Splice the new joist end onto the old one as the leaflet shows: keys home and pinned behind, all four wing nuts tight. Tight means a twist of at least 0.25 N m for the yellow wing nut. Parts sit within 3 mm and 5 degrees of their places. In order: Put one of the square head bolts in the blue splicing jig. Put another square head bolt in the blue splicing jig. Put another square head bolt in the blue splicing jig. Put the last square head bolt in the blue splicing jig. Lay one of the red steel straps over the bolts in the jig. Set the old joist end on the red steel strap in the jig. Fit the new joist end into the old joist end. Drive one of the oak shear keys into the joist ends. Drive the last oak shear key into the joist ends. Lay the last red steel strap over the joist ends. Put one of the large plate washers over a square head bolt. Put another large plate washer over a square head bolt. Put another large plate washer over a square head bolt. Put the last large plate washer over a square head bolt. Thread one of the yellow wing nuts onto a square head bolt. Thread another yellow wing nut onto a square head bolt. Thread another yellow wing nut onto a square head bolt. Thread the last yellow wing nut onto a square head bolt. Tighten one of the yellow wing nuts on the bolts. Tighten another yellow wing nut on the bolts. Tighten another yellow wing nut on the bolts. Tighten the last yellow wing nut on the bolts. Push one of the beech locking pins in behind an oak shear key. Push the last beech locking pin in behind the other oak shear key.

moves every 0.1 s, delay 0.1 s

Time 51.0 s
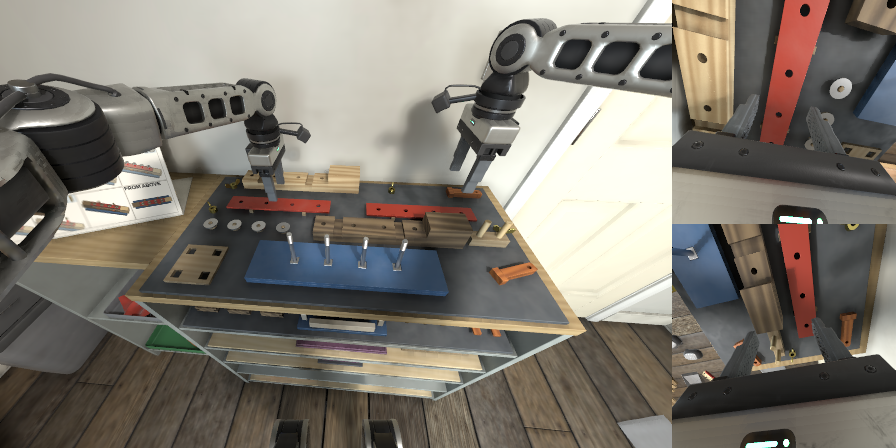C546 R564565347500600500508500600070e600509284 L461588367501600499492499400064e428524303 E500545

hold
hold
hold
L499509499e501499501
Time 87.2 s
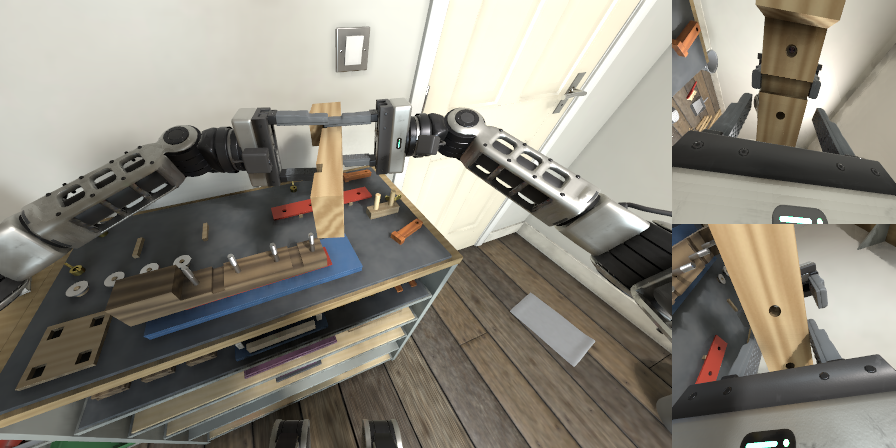C546 R494541340401511501490401509056e595552287 L494540333600500505500400499080e391555278 E500545

R489519485481506475500 L448492502516502515500e480477487
R490519485482507475500 L450496503525505523500
R490519485483509475500 L457503504530508528500
R490519484483511474500 L464508503531511530500
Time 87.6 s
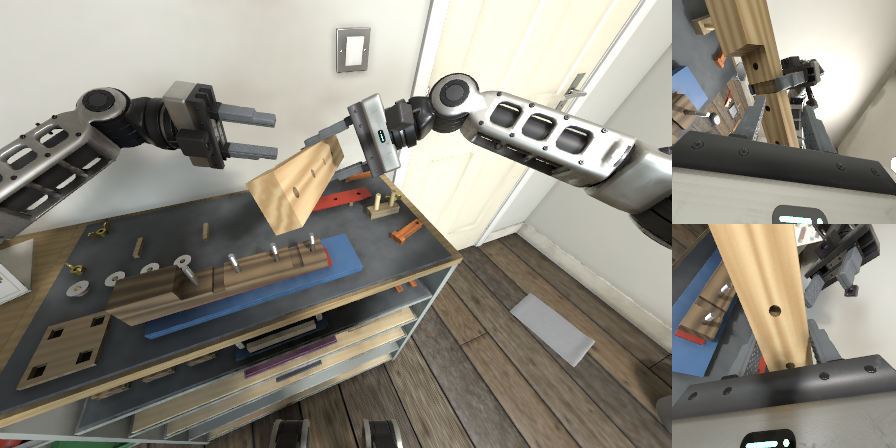C546 R489549334411546501457417537056e595535291 L473536334598520504520405476048e384547272 E500545

R491518484484513474500e476457511 L468510503530515531500
R492518485486514475500 L469509503528518531500
R493517486488515475500 L468507503526521530500
R493516486489517475500 L466507504523523530500e507479512
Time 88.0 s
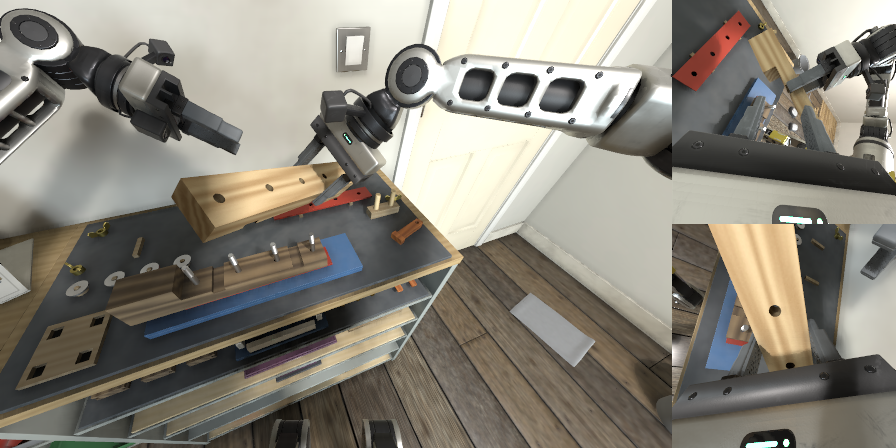C546 R485557327436576501441449563056e585517296 L458540335581559503546441433048e384538275 E500545

R491515485490518475500 L465507504520526530500e508479512
R491516485492518475500 L465506503518528530500e508481511
R492516484494519474500e471488500 L464506502515530529500e507481508
R493515484496519475500e446482498 L463506502512532529500e504474503
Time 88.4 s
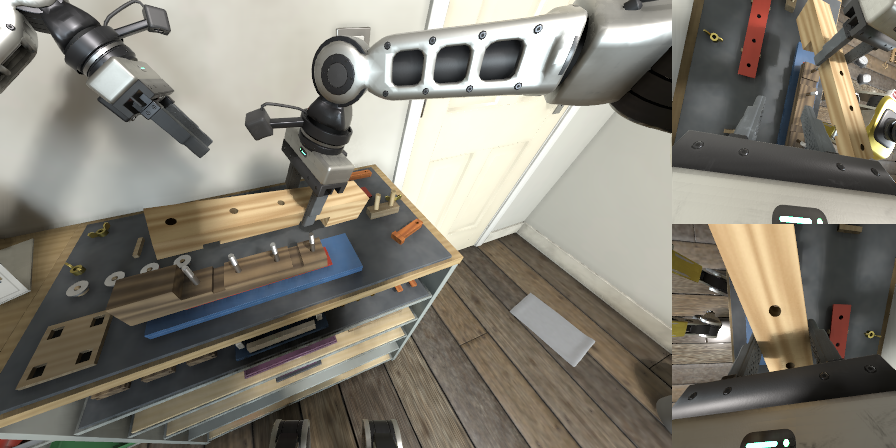C546 R481565321469595500447483583056e566504299 L443543337549587502530485406048e387530280 E500545

R493517487498514481500e452485495 L463507502508533529500e501468501
R494516492500509487500e467495497 L463509502505532528500e502469498
R498511496500505494500e485502499 L474515503502523520500e500485497
Re496500500 L486519502500512510500e499499497
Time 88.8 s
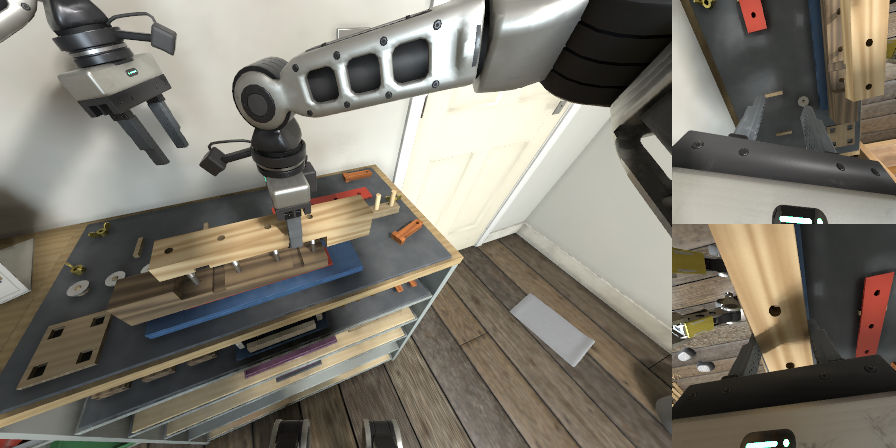C545 R478572316498600500465499594056e548500298 L427546338509600500485502401048e388518280 E500545

L494514500500505504500
hold
L501501499500500500500
hold
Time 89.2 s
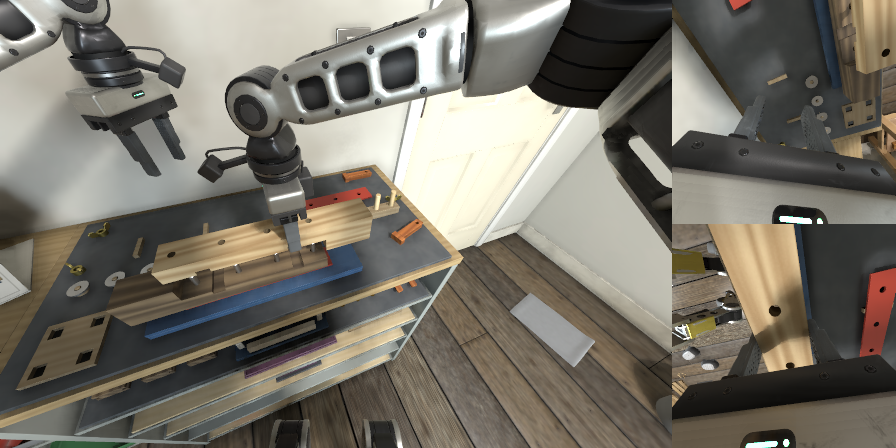C546 R478573316500600500466500594056e546500298 L423551338500600500473500404048e387518279 E500545

hold
hold
R501501500499500500500
R502502501
R502502501
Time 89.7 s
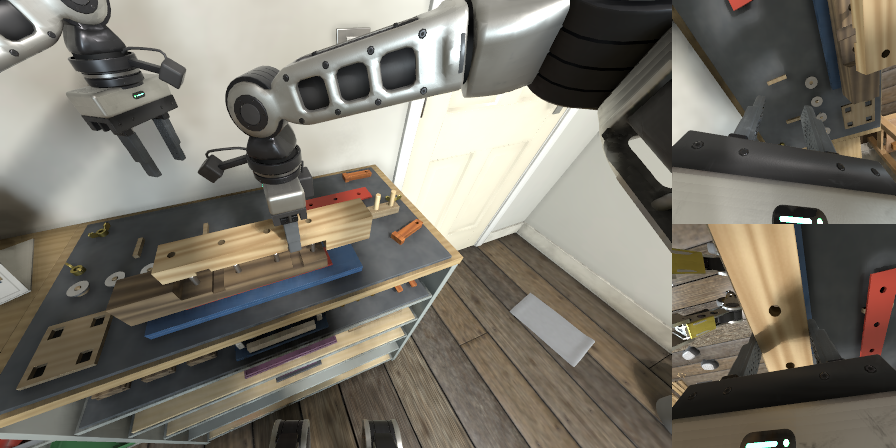C546 R478574316500600500466500594056e546501298 L423551338500600500473500404048e387518280 E500545

hold
R500499500
hold
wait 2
R500502500
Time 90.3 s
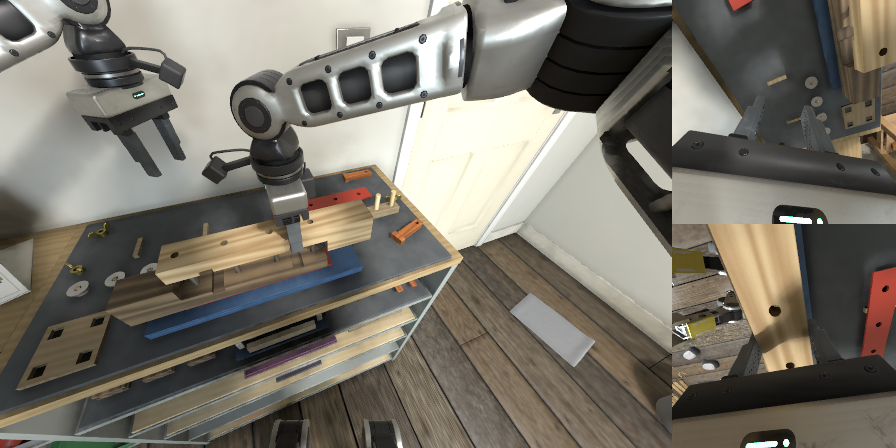C546 R479574316500600499466500594056e547501298 L423551338500600500473500404048e387518279 E500545

R500505500
R500507500
R500506499
R500503499
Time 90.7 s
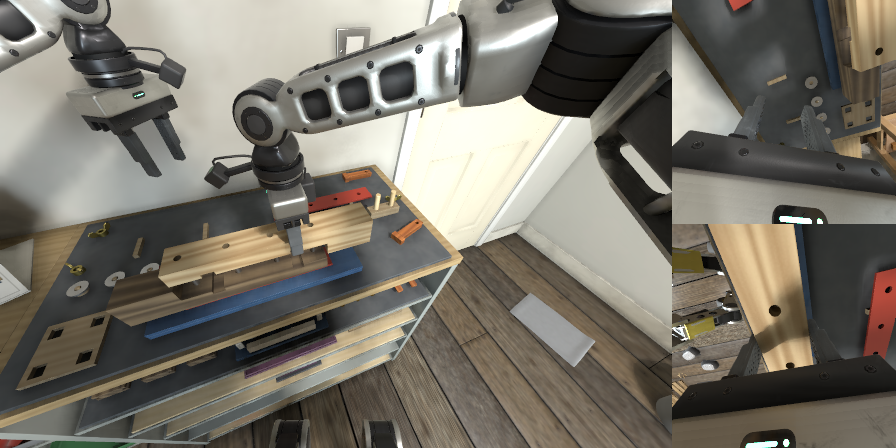C546 R479577316500600500466500594056e546502299 L423551338500600500473500404048e387518279 E500545

hold
hold
R500496500
R500492500500499500500
R500490500
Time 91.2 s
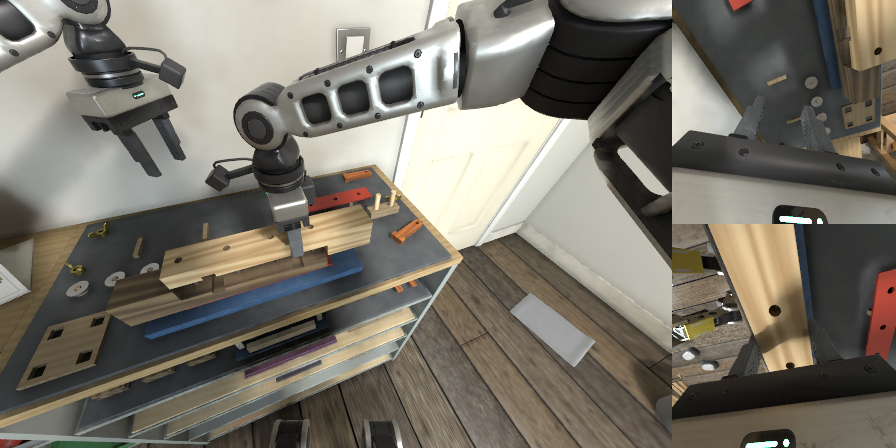C546 R479577316500600499466500594056e546503299 L423551338500600500473500404048e387518279 E500545

R500491500
R500494500
hold
hold
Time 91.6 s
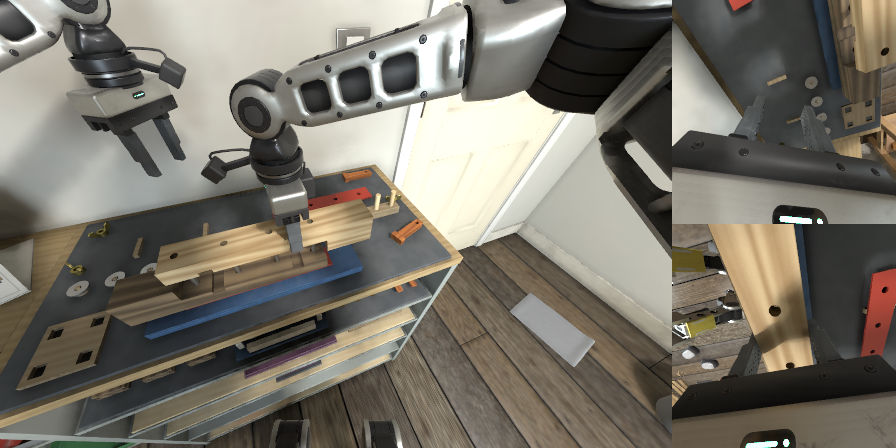C546 R479574316500600499465500594056e547501299 L423551338500600500473500404048e387518279 E500545

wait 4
R500502500500501499500
R500506500
R500508500
R500506500
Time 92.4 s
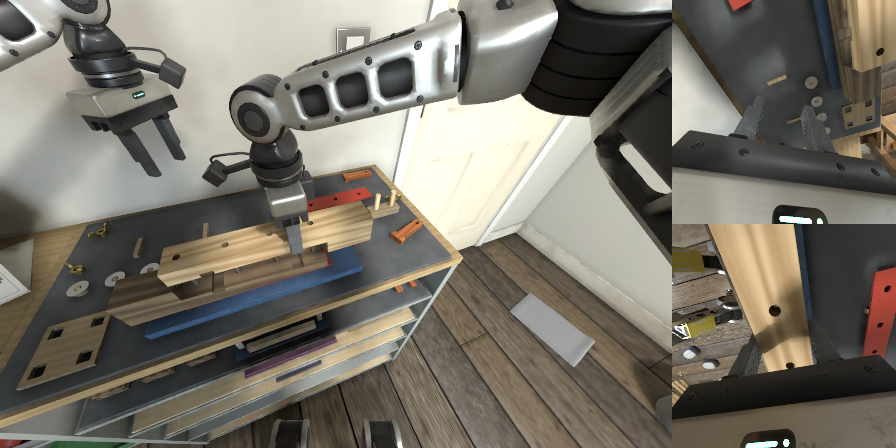C546 R479576316501600499466501594056e546502299 L423551338500600500473500404048e387518279 E500545

R500503499
hold
hold
hold
R501504500
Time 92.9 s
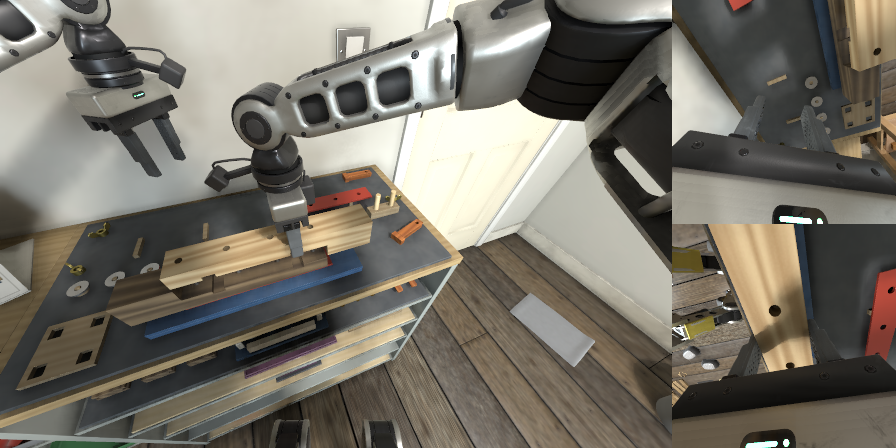C546 R479577316501600499466501594056e546503299 L423551338500600500473500404048e387518279 E500545

R501510500
R501516500e497506502
R500518500e496507502
R500516500e496507502
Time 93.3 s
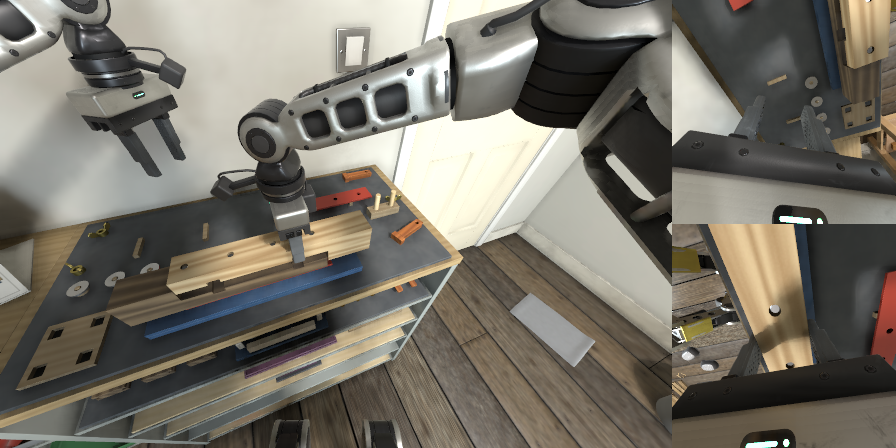C546 R479583316500600499466501594056e546505300 L423551338500600500473500404048e387518279 E500545

R500511500e497505501
R500505500
hold
hold
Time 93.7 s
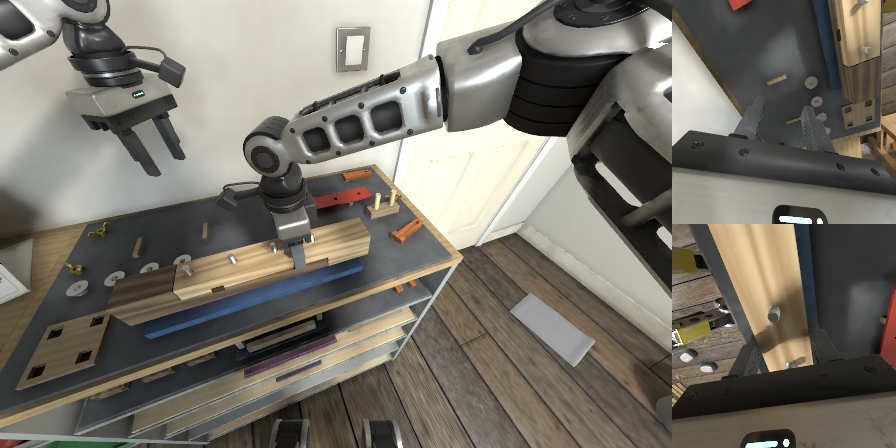C546 R479587316500600500466500594056e545507300 L423551338500600500473500404048e387518280 E500545

hold
R500500500499500500514
hold
hold
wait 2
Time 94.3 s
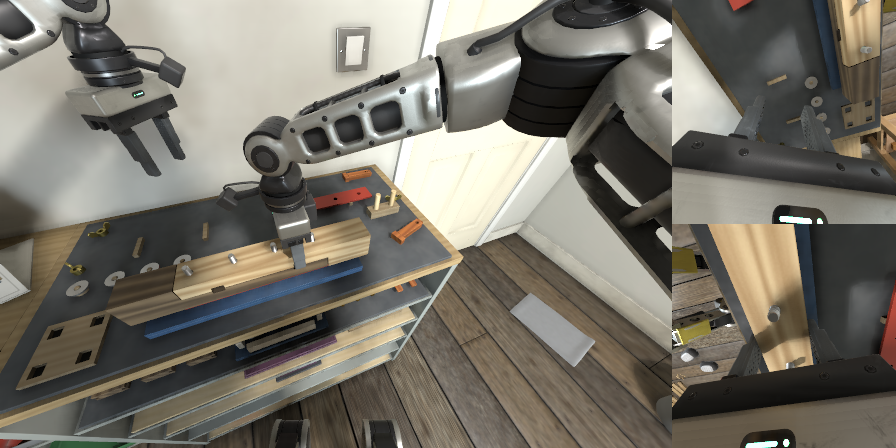C546 R479587316500600499466501594056e545507300 L423551338500600500473500404048e387518280 E500545

hold
hold
hold
R499488500
R500473501500498500500
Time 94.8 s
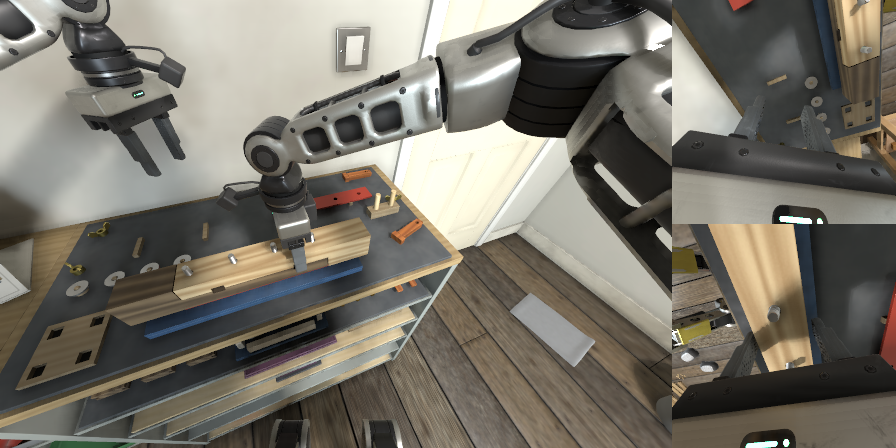C546 R479586316500600499466501594070e545507300 L423551338500600500473500404048e387518280 E500545

R503457502500492500500
R508451504500484500500
R516464507500471500500e518487496
R523483509500459500482e522497500
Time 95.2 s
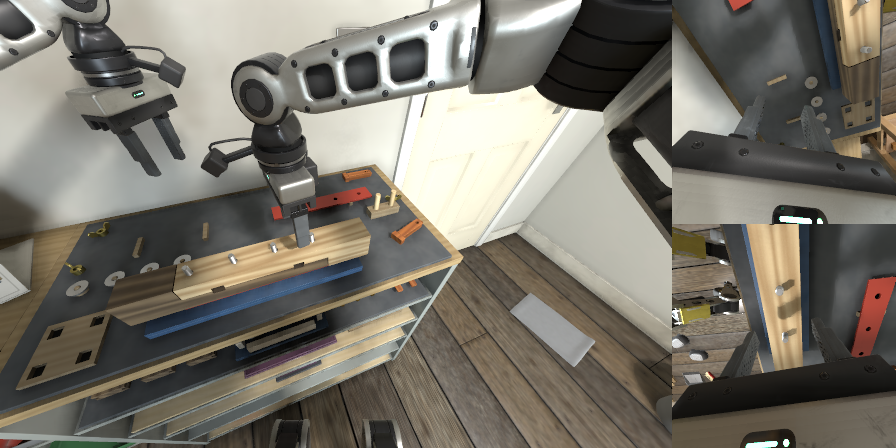C545 R481568317500600499450501587070e548501299 L423551338500600500473500404048e387518280 E500545

R527497510500454500500e525506503
R528503510500453500500e526510503
R527505509500453500500e525512503
R526505509500453500500e524510501
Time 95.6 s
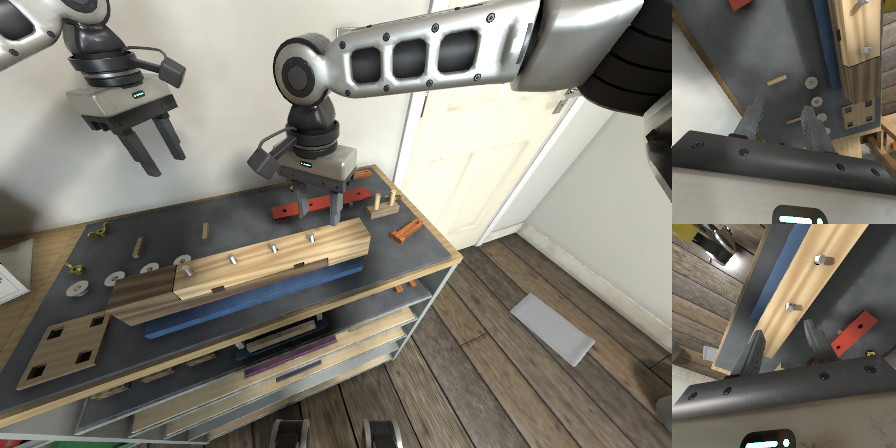C546 R493567321500600500407500536052e559502299 L423551338500600500473500404048e387518280 E500545

R525505508500453500500
R526504508499453500500
R525504510500454500500
R524505511500454500500e519509498
